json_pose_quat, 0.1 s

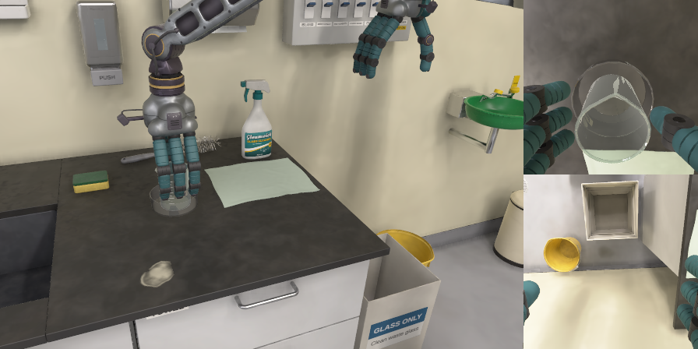R 752 46 1188, 0 0 -100, 4 100 0, 192, tips 0 -112 232, 37 109 235, 0 109 235, -37 109 235. L 713 745 938, 1 0 -100, 100 -1 1, 105, tips 0 68 232, 37 -64 234, 0 -65 235, -37 -64 234. Camera -264 894 1444, 82 -34 -46, -37 -93 3
{"right": {"position": [0.752, 0.046, 1.188], "rotation": [0.002, -0.021, -1.000, 0.001], "gripper": 0.192, "thumb": [0.000, -0.112, 0.232], "index": [0.037, 0.109, 0.235], "middle": [0.000, 0.109, 0.235], "ring": [-0.037, 0.109, 0.235]}, "left": {"position": [0.713, 0.745, 0.938], "rotation": [0.002, 0.710, 0.704, 0.004], "gripper": 0.105, "thumb": [0.000, 0.068, 0.232], "index": [0.037, -0.064, 0.234], "middle": [0.000, -0.065, 0.235], "ring": [-0.037, -0.064, 0.234]}}

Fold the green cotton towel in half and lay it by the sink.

{"right": {"position": [0.750, 0.057, 1.181], "rotation": [0.003, -0.081, -0.997, 0.002], "gripper": 0.176, "thumb": [0.000, -0.104, 0.231], "index": [0.037, 0.098, 0.234], "middle": [0.000, 0.098, 0.234], "ring": [-0.037, 0.098, 0.234]}, "left": {"position": [0.714, 0.746, 0.967], "rotation": [0.001, 0.710, 0.704, 0.003], "gripper": 0.104}}
